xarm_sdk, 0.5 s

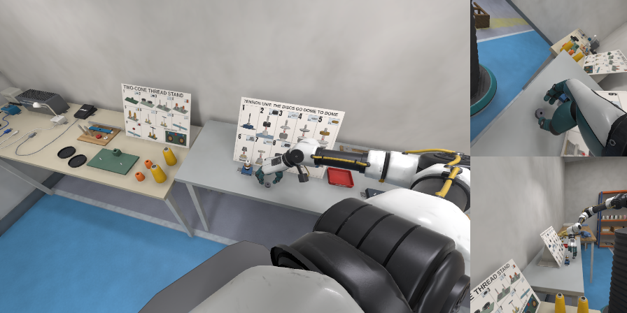R 321 -378 44, 0 0 -100, 62 78 0, 36, tips 15 21 124, 24 72 125, 7 72 125, -10 40 66, -22 39 60. Base. Head -32 50. Camera 55 -47 688, 54 -34 -77, -53 -85 0
arm.set_servo_cartesian([321.2, -378.0, 44.5, -179.9, 0.1, 141.7])
arm.set_gripper_position(321)
arm.move_thumb(15.3, 21.0, 124.2)
arm.move_index(24.0, 72.0, 125.2)
arm.move_middle(6.8, 72.4, 124.9)
arm.move_ring(-10.3, 40.1, 66.3)
arm.move_little(-21.6, 39.0, 59.7)
base.move(0.0, 0.0, 0.0)
head.move(-32.1, 50.0)

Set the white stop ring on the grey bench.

arm.set_servo_cartesian([338.2, -372.9, 83.1, -180.1, 0.0, 141.9])
arm.set_gripper_position(323)
arm.move_thumb(15.4, 21.0, 124.3)
arm.move_middle(6.6, 73.1, 125.0)
arm.move_ring(-10.3, 40.0, 66.3)
arm.move_little(-21.4, 39.0, 59.7)
